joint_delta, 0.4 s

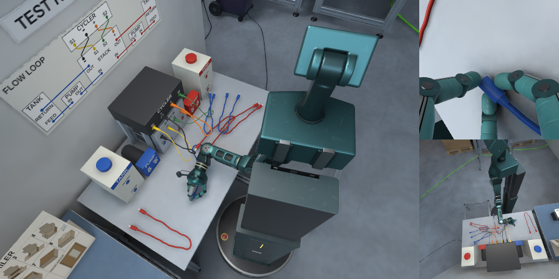R joints -74 8 70 77 -93 77, -24 356 838, -61 11 -79, 78 -14 -62, 18, tips 0 -20 151, 14 8 151, -13 8 151. Torso joints 760. Base. Camera -357 102 2055, 47 18 -86, 26 -96 -6

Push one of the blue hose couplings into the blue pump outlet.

R553577244604420333485t500503499i493496497m505498498 B500500500
